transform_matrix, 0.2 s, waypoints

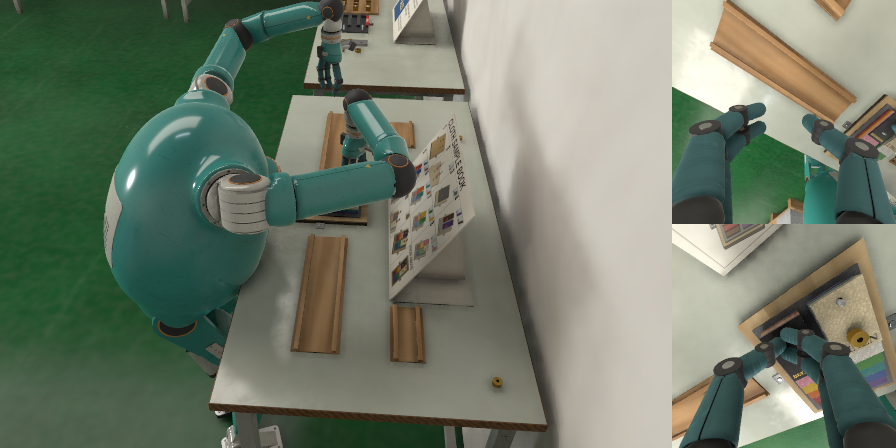R 416 76 911, -1 0 -100, -80 -60 1, 0, tips 0 -6 144, 12 4 146, -12 3 145. L 449 380 1042, 0 0 -100, 13 -99 0, 40, tips 0 29 145, 12 -28 146, -12 -28 146. Base. Camera -58 -1113 1813, 26 72 -64, 94 -33 1
right matrix: 0.597 -0.803 -0.008 0.416 -0.803 -0.597 0.002 0.076 -0.006 0.006 -1.000 0.911; gripper: 0.000; thumb: 0.000 -0.006 0.144; index: 0.012 0.004 0.146; middle: -0.012 0.003 0.145
left matrix: 0.992 0.127 -0.005 0.449 0.127 -0.992 -0.003 0.380 -0.005 0.002 -1.000 1.042; gripper: 0.040; thumb: 0.000 0.029 0.145; index: 0.012 -0.028 0.146; middle: -0.012 -0.028 0.146
base: 0.000 0.000 0.000

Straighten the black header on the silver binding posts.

right matrix: 0.596 -0.803 -0.008 0.416 -0.803 -0.596 0.002 0.076 -0.006 0.006 -1.000 0.909; thumb: 0.000 -0.009 0.145; index: 0.012 0.006 0.147; middle: -0.012 0.005 0.146
left matrix: 0.992 0.127 0.001 0.449 0.127 -0.992 -0.002 0.380 0.001 0.003 -1.000 1.043; thumb: 0.000 0.029 0.146; index: 0.012 -0.027 0.146
base: 0.000 0.000 -0.001
